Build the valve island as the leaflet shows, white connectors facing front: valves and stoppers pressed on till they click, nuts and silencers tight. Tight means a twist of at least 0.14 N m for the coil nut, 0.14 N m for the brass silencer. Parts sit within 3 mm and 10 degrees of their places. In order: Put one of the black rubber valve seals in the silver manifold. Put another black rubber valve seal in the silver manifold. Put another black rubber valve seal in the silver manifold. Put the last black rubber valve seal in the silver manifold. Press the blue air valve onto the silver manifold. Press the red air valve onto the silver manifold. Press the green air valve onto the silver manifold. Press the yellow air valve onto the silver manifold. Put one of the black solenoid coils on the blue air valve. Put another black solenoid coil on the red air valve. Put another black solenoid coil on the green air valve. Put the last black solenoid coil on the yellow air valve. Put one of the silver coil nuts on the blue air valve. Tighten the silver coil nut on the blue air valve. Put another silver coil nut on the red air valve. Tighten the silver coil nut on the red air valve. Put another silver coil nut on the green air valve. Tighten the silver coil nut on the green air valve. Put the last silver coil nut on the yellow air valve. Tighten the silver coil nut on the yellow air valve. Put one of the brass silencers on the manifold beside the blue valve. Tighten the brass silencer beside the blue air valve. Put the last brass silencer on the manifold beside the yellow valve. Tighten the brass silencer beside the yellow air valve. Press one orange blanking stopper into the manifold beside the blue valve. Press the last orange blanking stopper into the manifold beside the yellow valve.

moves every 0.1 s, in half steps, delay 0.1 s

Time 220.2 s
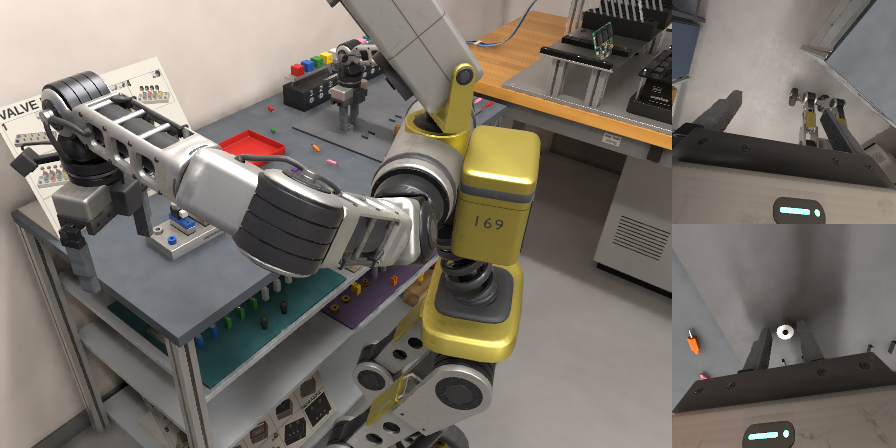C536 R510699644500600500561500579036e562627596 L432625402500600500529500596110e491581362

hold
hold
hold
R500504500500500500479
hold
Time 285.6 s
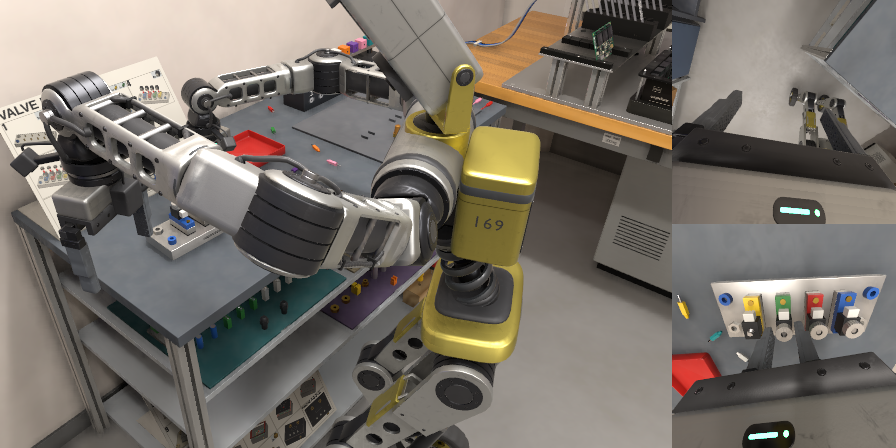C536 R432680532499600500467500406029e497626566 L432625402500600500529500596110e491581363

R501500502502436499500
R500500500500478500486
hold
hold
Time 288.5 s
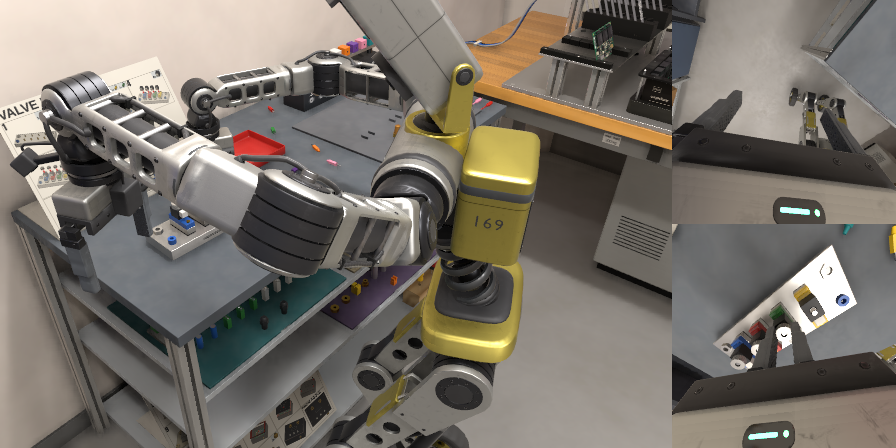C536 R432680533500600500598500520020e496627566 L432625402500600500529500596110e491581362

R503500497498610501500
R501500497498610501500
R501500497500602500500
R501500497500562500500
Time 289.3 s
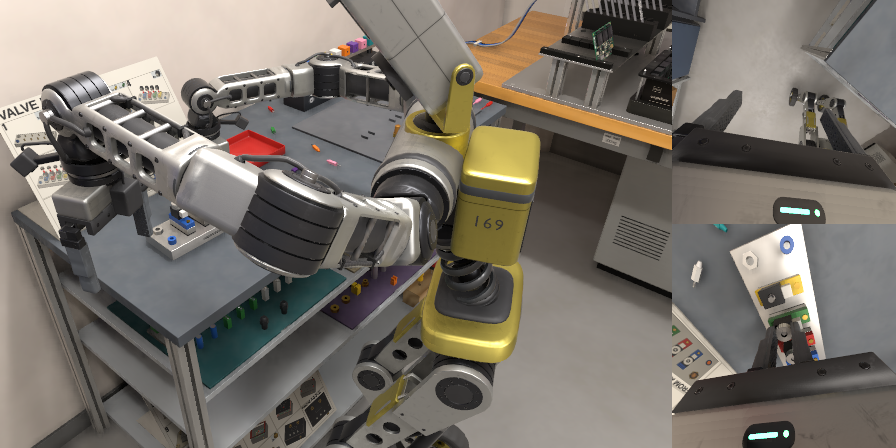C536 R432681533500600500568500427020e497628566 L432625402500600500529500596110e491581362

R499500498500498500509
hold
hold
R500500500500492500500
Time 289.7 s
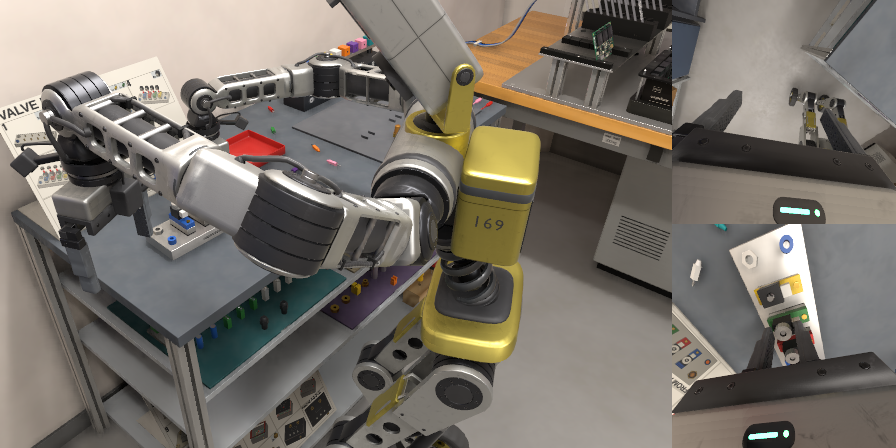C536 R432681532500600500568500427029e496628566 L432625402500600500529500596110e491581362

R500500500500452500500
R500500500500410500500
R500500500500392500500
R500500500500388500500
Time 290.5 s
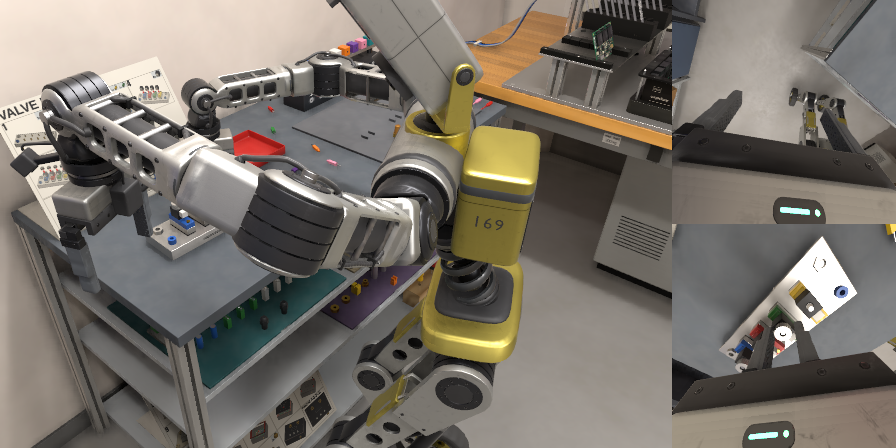C536 R433681533500600500592500539029e497627566 L432625402500600500529500596110e491581362

R500500500500388500500
R500500500500388500500
R500500500500388500500
R499500498500388500500
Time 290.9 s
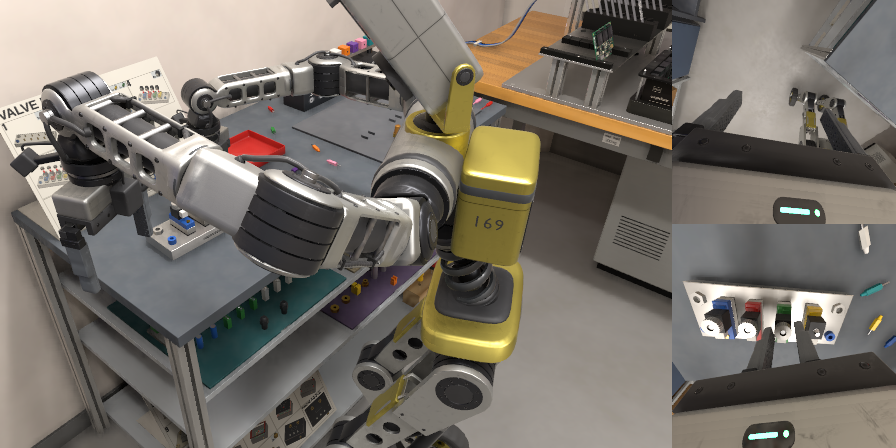C536 R432681533500600500531500595029e496627566 L432625402500600500529500596110e491581362

R499500498500388500500
R500500500500388500500
R501500502500388500500
R501500502500388500500
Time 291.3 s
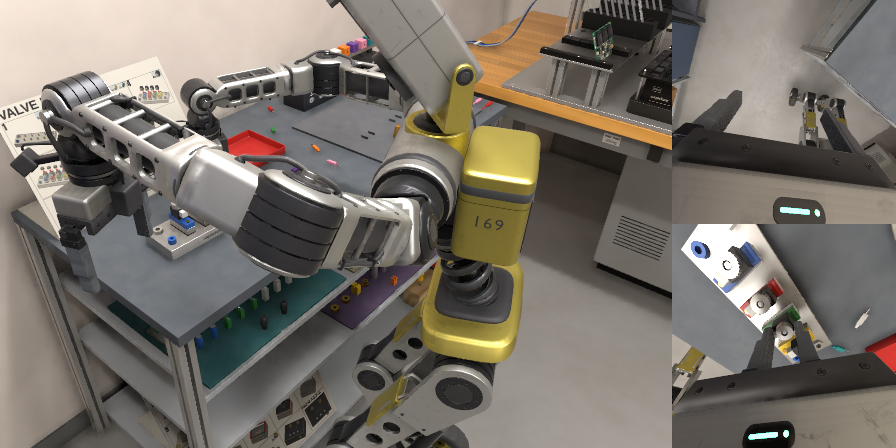C536 R432681533500600500449500586029e496626566 L432625402500600500529500596110e491581362

R500500500500388500500
R499500498500388500500
R499500498500388500500
R499500498500388500500
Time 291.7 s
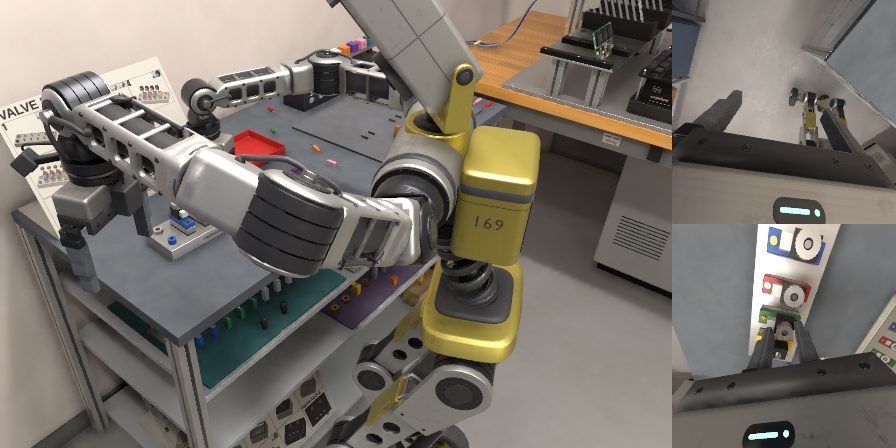C536 R432681533500600500402500517029e496626566 L432625402500600500529500596110e491581362

R500500500500388500500
R500500500500396500500
R501500502500436500500
R500500500500478500486
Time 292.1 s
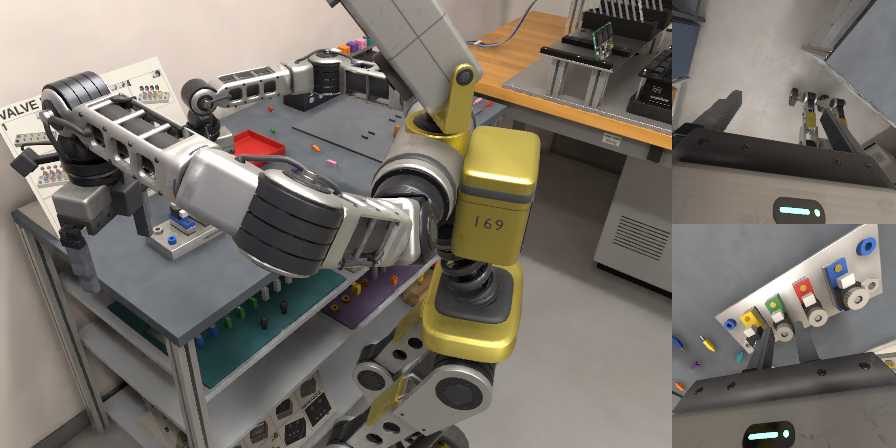C536 R432681532500600500425500434029e496626566 L432625402500600500529500596110e491581362

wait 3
R500500500500500500494
hold
hold
R500500500500550500500
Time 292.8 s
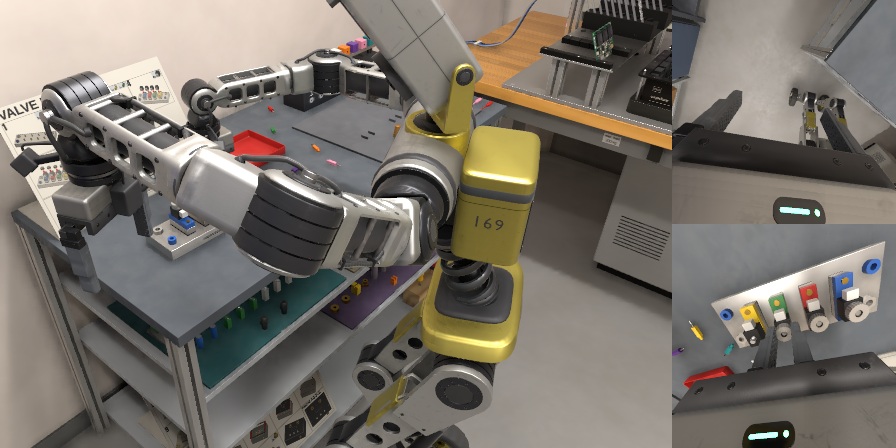C536 R432681532500600500427500431020e496626566 L432625402500600500529500596110e491581362

R500500500500598500500
R501500502500614500500e497494499
R501500502500616500500
R501500502500616500500
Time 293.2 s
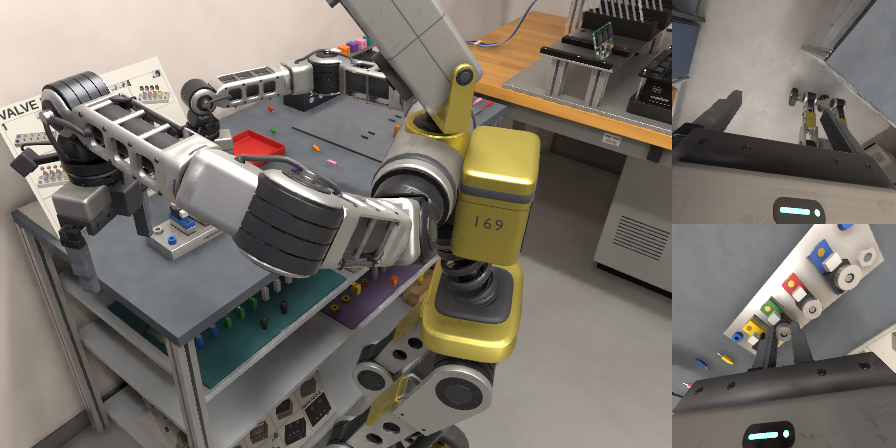C536 R432681532500600500400500494020e496625566 L432625402500600500529500596110e491581362

R501500502500614500500
R503500501500614500500
R503500501500616500500
R503500501500616500500
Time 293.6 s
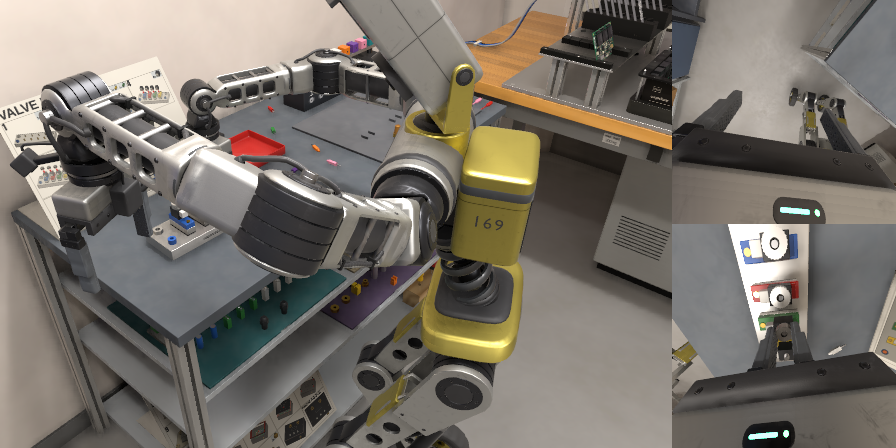C536 R432681533500600500432500573020e496626566 L432625402500600500529500596110e491581362

R503500501500616500500
R503500501500616500500
R502500499500616500500
R502500499500614500500
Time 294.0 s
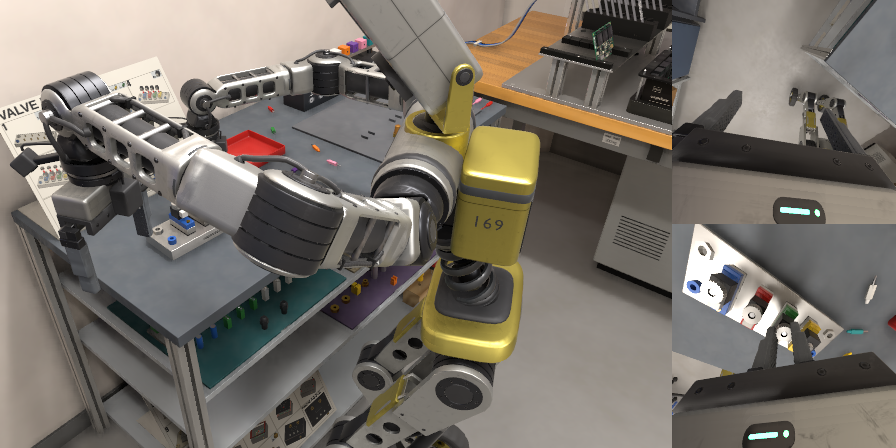C536 R432681533500600500502500600020e496626566 L432625402500600500529500596110e491581362

R504500498500614500500
R504500498500616500500
R504500498500608500500
R502500499500568500500
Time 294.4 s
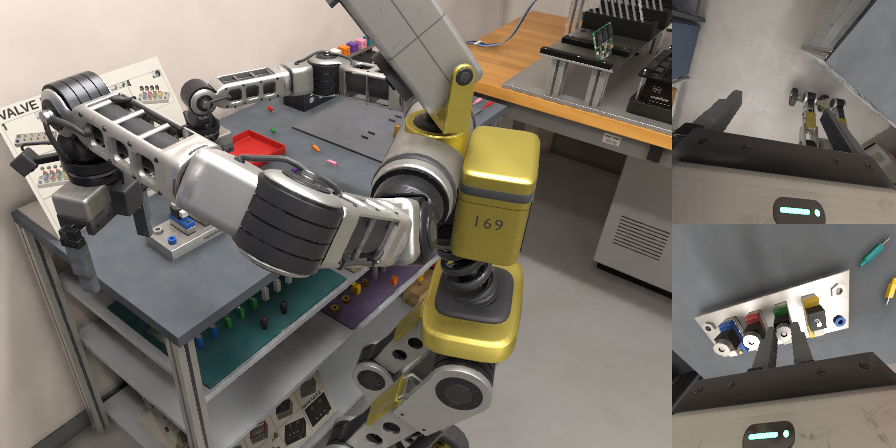C536 R432681533500600500584500555021e496627566 L432625402500600500529500596110e491581362

R500500500500526500500
hold
hold
R501500502500500500515
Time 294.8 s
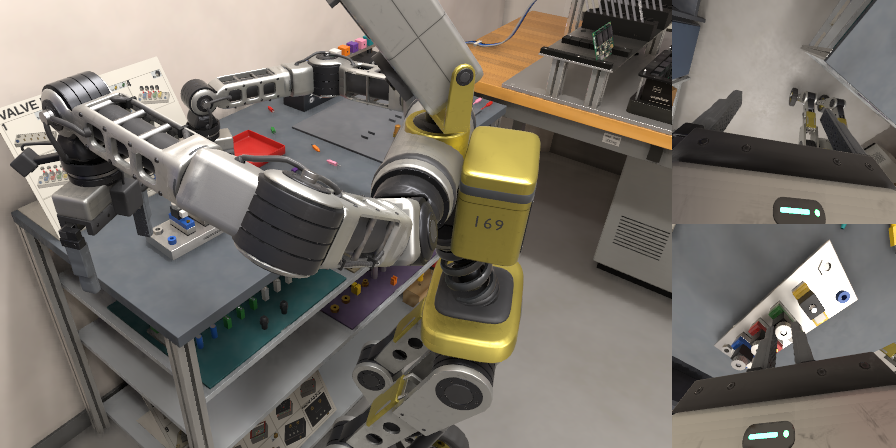C536 R432681532500600500593500537021e496627566 L432625402500600500529500596110e491581362

R501500502500500500509
hold
hold
hold
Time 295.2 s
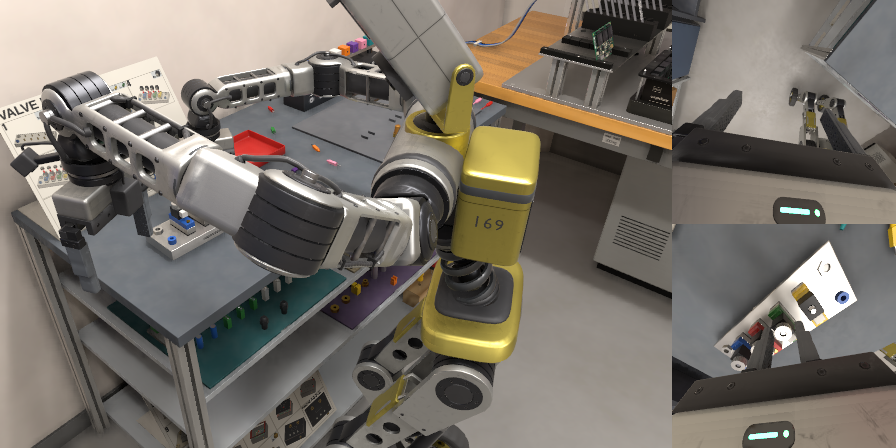C536 R433681533500600500593500537030e496627566 L432625402500600500529500596110e491581362

hold
R499478498
R503458503
R522446521500498500500
R546446541499496498506
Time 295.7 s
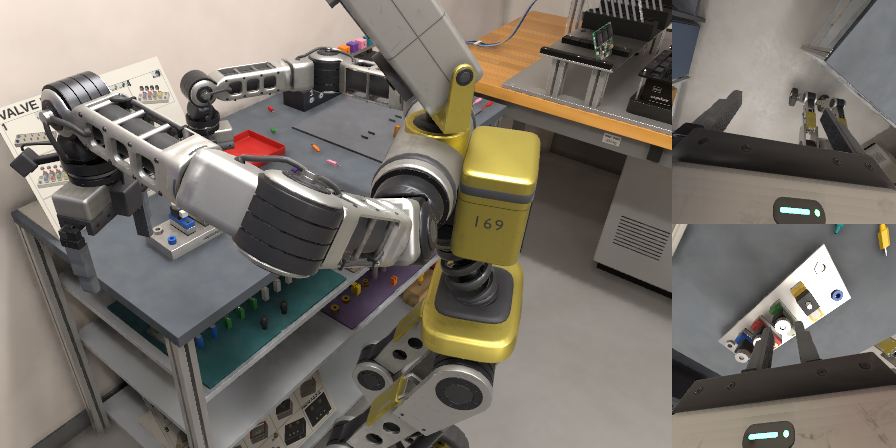C536 R433675533500600501593500537030e497625566 L432625401500600500529500596110e491581362

R566468557499494498500
R578494565500492500500
R586506569500490500500
R587506571499490498500
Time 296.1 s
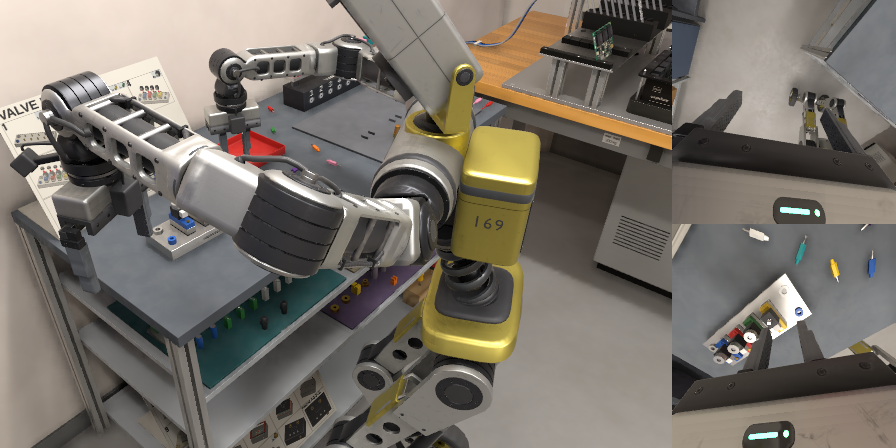C536 R451669549499600500590500543036e514623583 L432625402500600500529500596110e491581362

R585506572499490498500
R583508571499490498500e598498545
R585506572499490498500
R585504572500492500500
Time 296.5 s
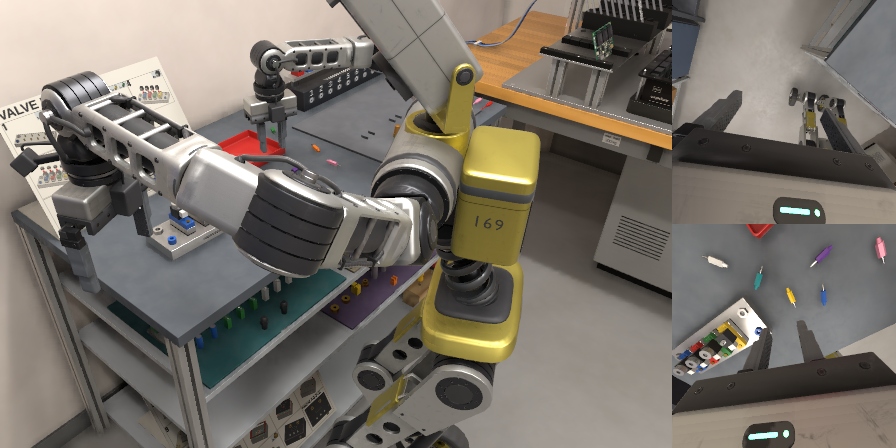C536 R467671563500600500587500549036e529623591 L432625402500600500529500596110e491581362

R586504569500492500500
R586504568499490498500
R585504570501490497500
R585506570502492499500
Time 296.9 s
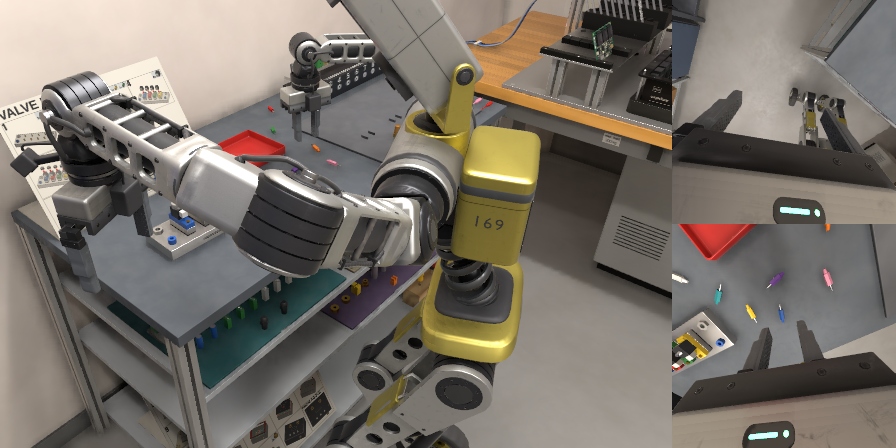C536 R486671579500600500584501555036e553623596 L432625402500600500529500596110e491581362

R585506570500492500500
R583506571500490500500
R585506570499490498500
R587506571499492498500
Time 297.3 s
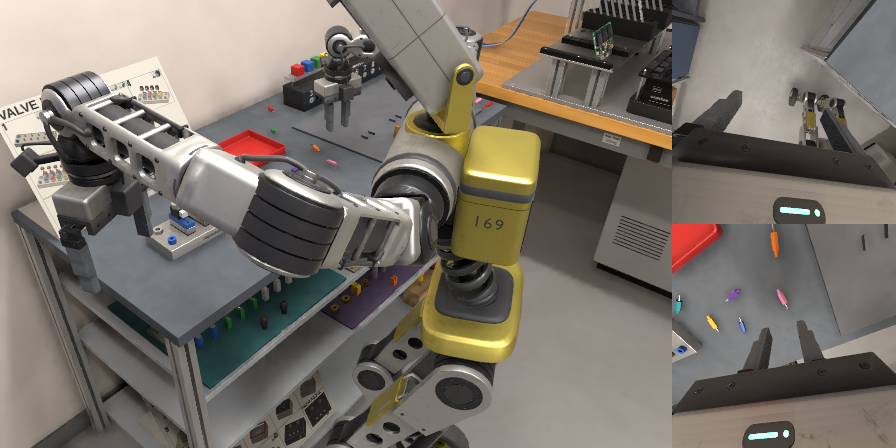C536 R504673595499600500580501560036e574622594 L432625402500600500529500596110e491581362

R585506572500492500500
R587506571502490499500e562498471
R586506569502490499500e554504473
R586506569500490500500
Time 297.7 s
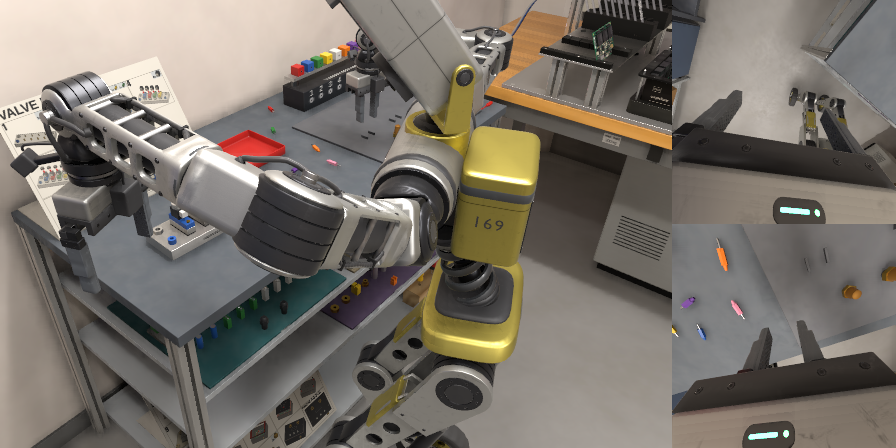C536 R526674613500600500575500566036e593621586 L432625402500600500529500596110e491581363

R587506571500490500500
R587506571502492499500
R585506570502492499500
R584506568500490500500e515502489
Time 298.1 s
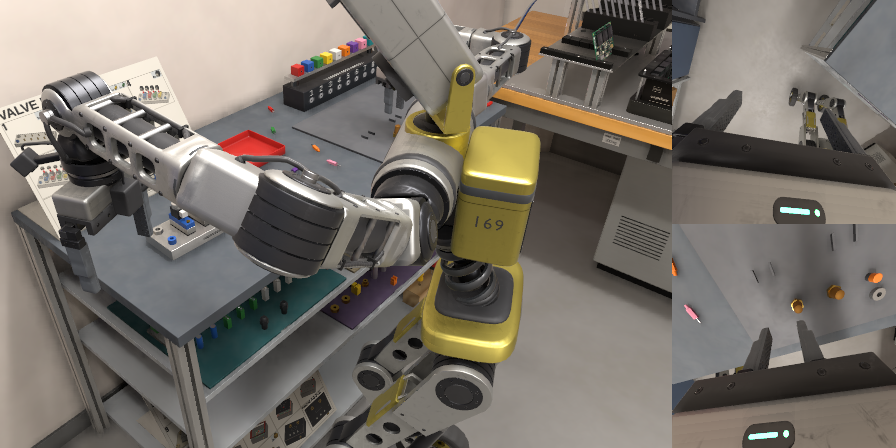C536 R543675627500600500571500571036e599620583 L432625402500600500529500596110e491581362

R582504569500490500500e507506495
R583504571502490499500e497504503
R584506573501490497500e487502510
R579510573502490499500e477504518
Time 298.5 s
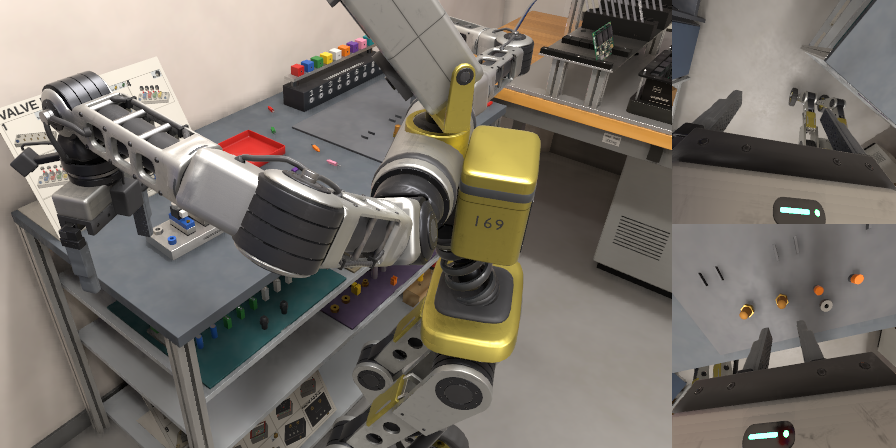C536 R561676643500600499565501576036e601620582 L432625402500600500529500596110e491581362

R565516561502492499500
R547520543
R523524523502498499500
R506524508
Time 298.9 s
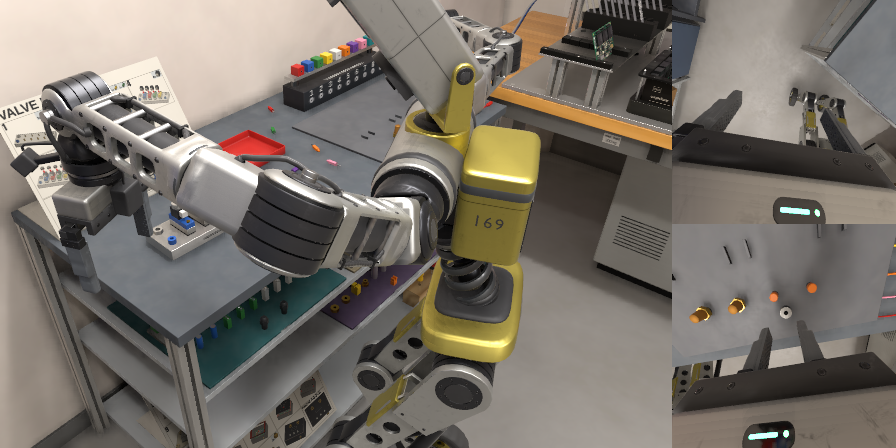C536 R574680654500600500562501578036e595621585 L432625402500600500529500596110e491581362

R498514501
hold
R500500500
hold
R500504500
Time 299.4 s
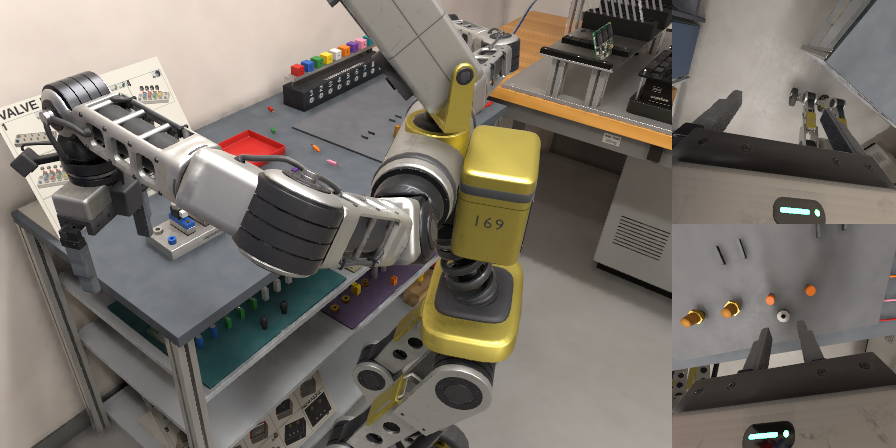C536 R574683655500600500562500579036e595621586 L432625402500600500529500596110e491581362

R499518498
R498538496
R498560496
R500570496
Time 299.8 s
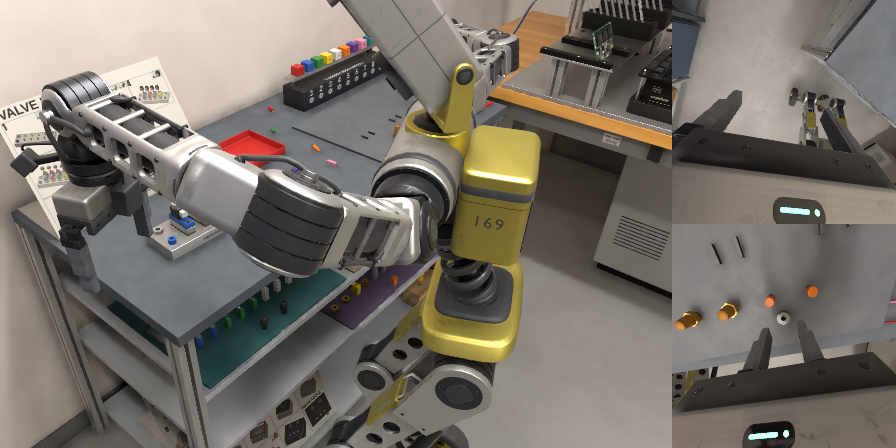C536 R574687654500600500562500579036e594622586 L432625402500600500529500596110e491581362

R502558499
R503536501
R500516500
hold
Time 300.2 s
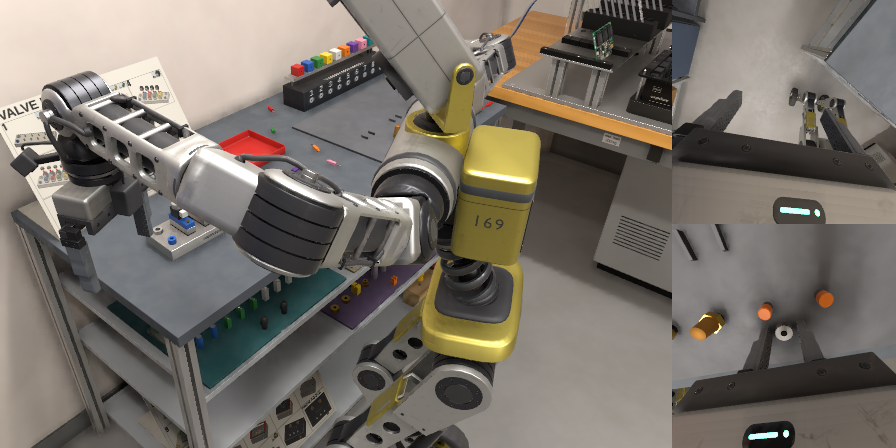C536 R574699654500600500562500579036e592623587 L432625402500600500529500596110e491581362

hold
R502506499499498498479
hold
R502508499500500500500
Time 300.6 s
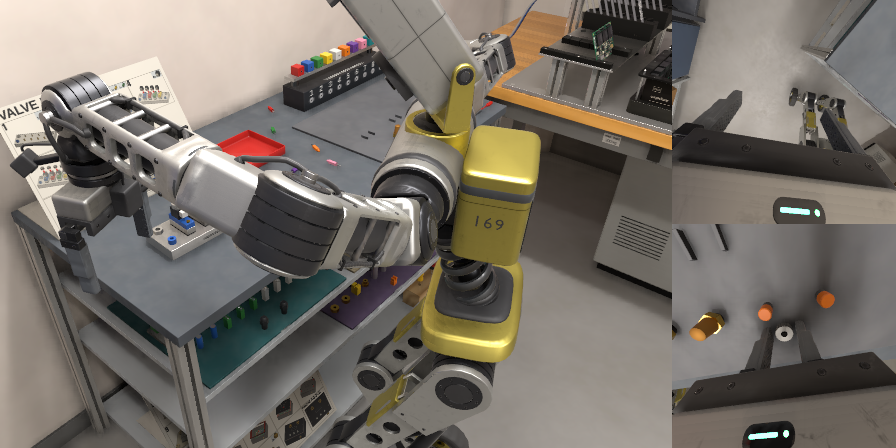C536 R574699654500600500561500579021e592623587 L432625401500600500529500596110e491581362

hold
hold
R503506501499500498492
hold
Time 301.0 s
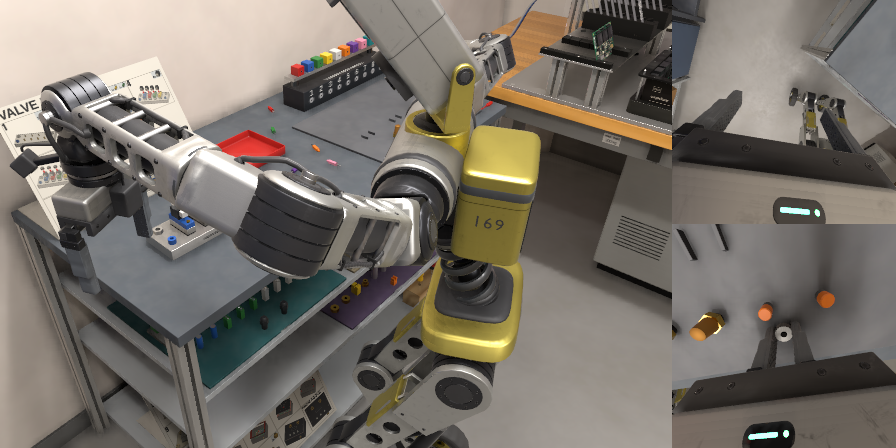C536 R574699654500600500561500579021e592623587 L432625401500600500529500596110e491581362

R503506501500500500500
hold
R502504499
R502488499
R502464499e514500492
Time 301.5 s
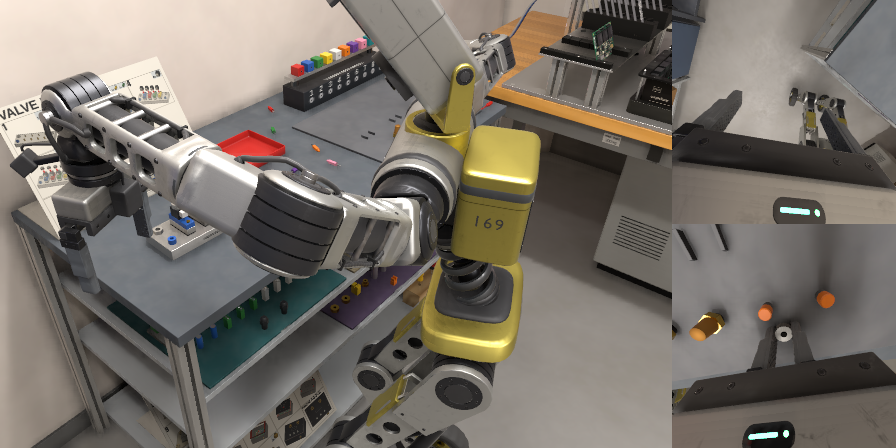C536 R574699654500600500561500579021e592623587 L432625402500600500529500596110e491581362

R493432494500494500500e523496488
R480416485500484500500e525492487
R456436463499462498500
R429466441500442500500
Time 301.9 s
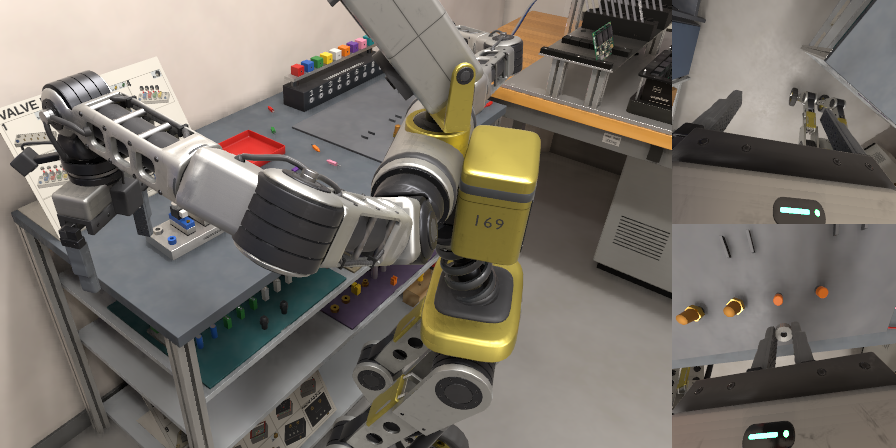C536 R571685652500600501554500584021e596622585 L432625402500600500529500596110e491581362

R417484433498432501500
R416492432498428501500
R416494432498426501500
R416494432498428501500e493504505
